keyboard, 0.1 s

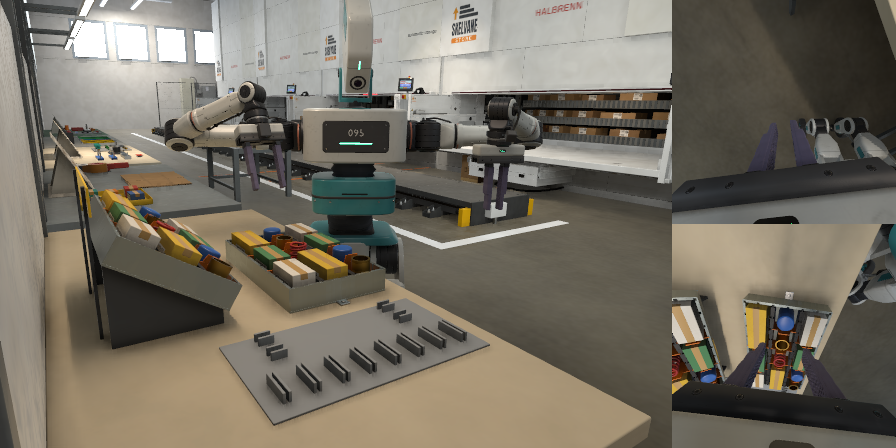R -181 218 1261, 20 92 -33, 86 0 51, 67. L 437 272 1266, 0 100 0, -99 0 -14, 24. Base. Camera 1259, 0 25 97, 100 -1 0

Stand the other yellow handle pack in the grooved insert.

R> a1 r1 w1
